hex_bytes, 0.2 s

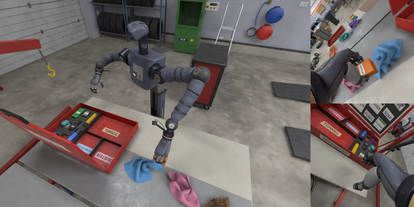R -506 800 1067, 0 100 0, -40 0 -92, 79, tips 15 -1 124, 21 94 126, 4 94 125, -13 95 122, -27 93 108. L 33 826 439, 0 100 0, 49 0 87, 45, tips 15 -16 124, 21 -75 125, 4 -76 125, -13 -76 121, -28 -72 109. Base. Camera 982, 1 67 74, 100 -1 0

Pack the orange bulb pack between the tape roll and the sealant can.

8008008008008008002BB8008008008008008008008008008008008008008008008AA7C77F57FC7EA8DBAED800800800800800800800800800800800800800800800800800800
